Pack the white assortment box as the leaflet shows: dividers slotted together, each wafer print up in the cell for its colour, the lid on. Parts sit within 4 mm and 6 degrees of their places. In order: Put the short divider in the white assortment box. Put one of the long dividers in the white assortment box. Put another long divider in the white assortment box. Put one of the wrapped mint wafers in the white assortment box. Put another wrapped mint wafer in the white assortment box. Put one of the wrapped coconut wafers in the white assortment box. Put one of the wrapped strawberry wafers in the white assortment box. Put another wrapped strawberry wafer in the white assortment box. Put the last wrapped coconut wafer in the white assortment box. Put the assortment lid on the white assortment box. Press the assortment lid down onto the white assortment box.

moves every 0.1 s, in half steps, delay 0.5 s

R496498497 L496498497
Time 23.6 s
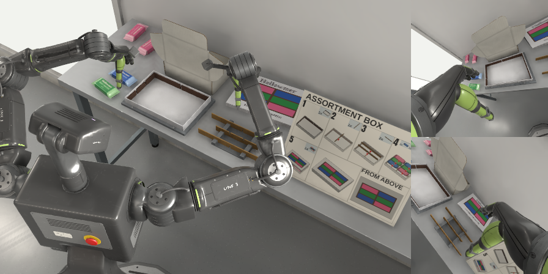C550 R519759515500600499519501598096t515488623i521606624m504606625r487607622l472604602e537761439 L425757536500600499481499402096t515512623i521394624m504394625r487393622l472396602e346730507

hold
Li501500500r500511501l500502501
Li502500500m501500500r500542494l502524507
Li502500500m502500500r502563467l506554496
Lr503551448l507561468
Ll504538454
Ll502511463
R497496499 Ll500500484
Lt500499500i501501500m500501500r500500495l501500494
R493496479 L506512503500498500500t500488501i501515501m500512500
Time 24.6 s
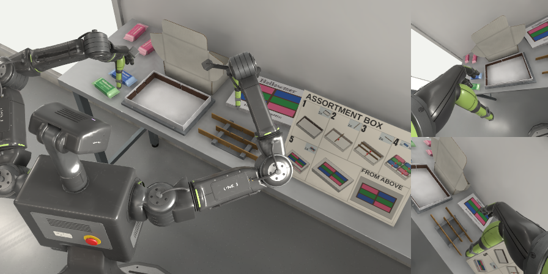C550 R519759515500600499519501598096t515488623i521606624m504606625r487607622l472604602e537761439 L425757536500600499481499402096t515512623i523395624m505394625r488437614l474423609e346730507

R487498448 L520536512500494500500i500515501
R486498430 L534562520502492499500t500486501i500513500m500512500
R486498430 L546580525502488499500t500488500i500512500m500512500
R489498451 L551592531500486500500t500487500i500512500m500512500
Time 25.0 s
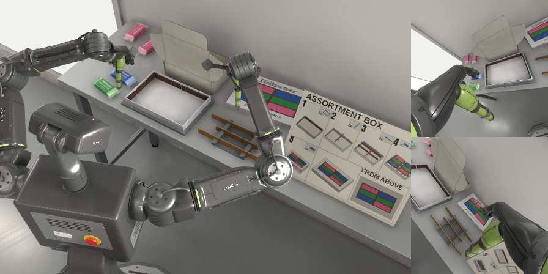C550 R519759515500600499519501598096t515488623i521606624m504606625r487607622l472604602e537761439 L425757536500600499481499402096t515512623i523394624m506394625r490460571l479461562e346730507

R493498479 L552598533502486499500t500487500i500512500m500512500e559542515
L553598534502486499500t500488500i500512500m500512500e563542511
L553598534501486497500t500490500i500512500m500512500e568548508
L551596531501486497500t500491500i500505500m500512500
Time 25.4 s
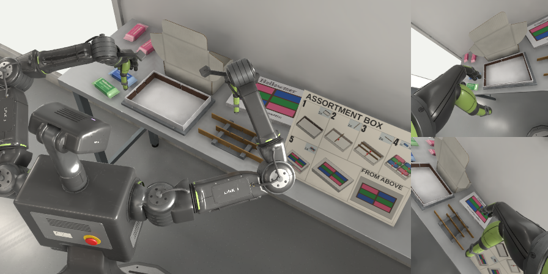C550 R517759506500600499519501598096t515488623i521606624m504606625r487607622l472604602e539761433 L429765539500600499484499401077t515500624i524410625m506406625r490460567l479461559e350733509

L551590529502486499500t500492500i500505500m500505500
L543574524502488499500t500497500m500505500e563562497
L533558518502492499500t500496500e548556496
L517536511502494499500t501492498i499505499m500506498r500499498
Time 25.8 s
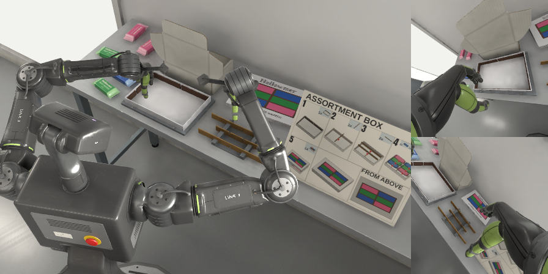C550 R516759500500600499519501598096t515488623i521606624m504606625r487607622l472604602e540762428 L441786546499600499495499400047t515484624i524425625m506421625r490460567l479461559e362742512

L505512504t500499500i500501500m500501500r500499500
L497500499502500499500t500501500i500499500
Lt499503501
hold
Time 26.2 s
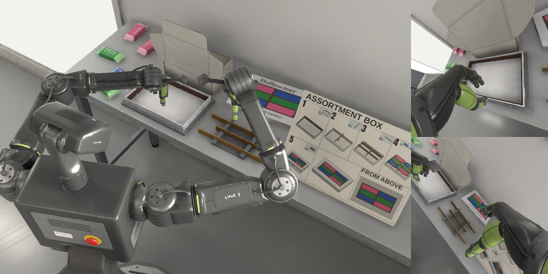C550 R516759500500600499519501598096t515488623i521606624m504606625r487607622l472604602e540762428 L452805552500600499505499400028t515475625i524433626m506431625r490460567l479461559e377754513

hold
hold
R496496497 L496496497
hold
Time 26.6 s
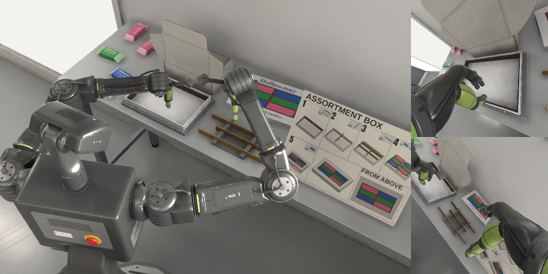C550 R516759500500600499519501598096t515488623i521606624m504606625r487607622l472604602e540761428 L455810554500600500507500400022t515472624i524435625m506434625r490459566l479461559e380758512

hold
R496496497
hold
B500500499
B502502492
B504505481
B507508467
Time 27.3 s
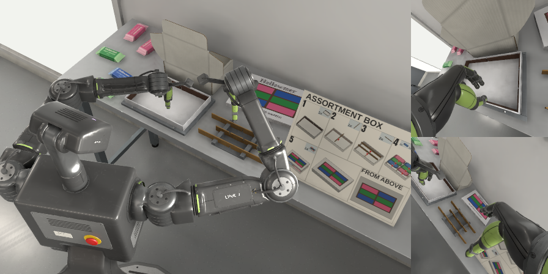C550 R516759500500600499519501598096t515488623i521606624m504606625r487607622l472604602e540761428 L454810554500600500507500400025t515473625i524433625m506434625r490459566l479461559e380758512

L496498500 B510511455
B512514445
B514516437
B516517430
B517518425
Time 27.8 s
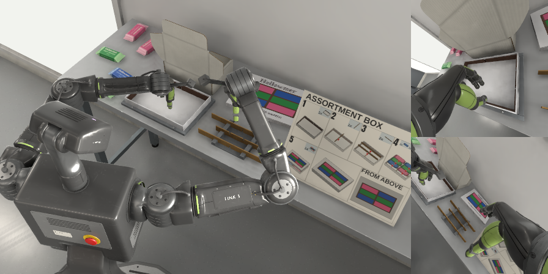C550 R518759498500600499522501598096t515488623i521606624m504606625r487607622l472604602e539761426 L457810553500600500504500400025t515473625i524433625m506434625r490459566l479461559e382758514

B517518422
B517518423
B517518426
B515517431
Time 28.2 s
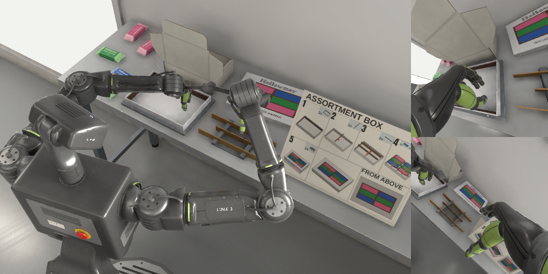C550 R524759486499600499537501593096t515488623i521606624m504606625r487607622l472604602e535761411 L473810550500600500489500401025t515473625i524433625m506434625r490459566l479461559e392758522

B514515438
B512513447
B509510458
B506507470
